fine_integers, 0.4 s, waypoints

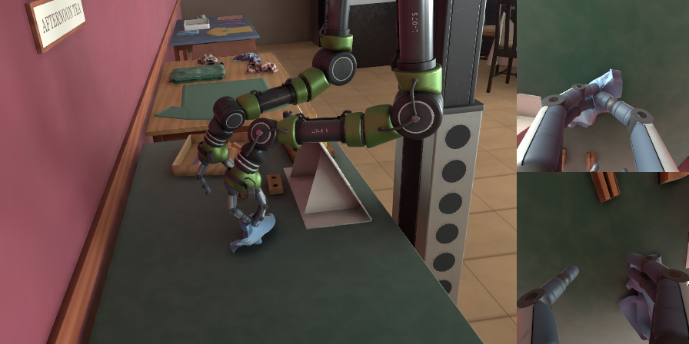R 465 -130 95, -11 2 -99, -97 20 11, 70, tips 0 -44 145, 12 43 147, -12 43 147. L 407 98 110, -3 0 -100, 100 8 -3, 0, tips 0 0 143, 12 -13 146, -12 -19 145. Base. Camera 455 1166 743, -7 -90 -42, -99 11 -7
46488,-13033,9535,19398,-23714,-1327,7015,0,-4430,14528,1152,4282,14697,-1151,4307,14694,40657,9833,10956,-21197,-22878,345,0,0,-37,14336,1151,-1350,14602,-1152,-1851,14470,0,0,0

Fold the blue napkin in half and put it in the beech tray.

46892,-9456,9335,20340,-22956,-1184,7021,0,-4437,14522,1152,4293,14689,-1151,4318,14686,40168,14416,6956,-20101,-23558,464,0,0,-1427,13489,1151,50,14077,-1152,-1029,14207,-3,9,0
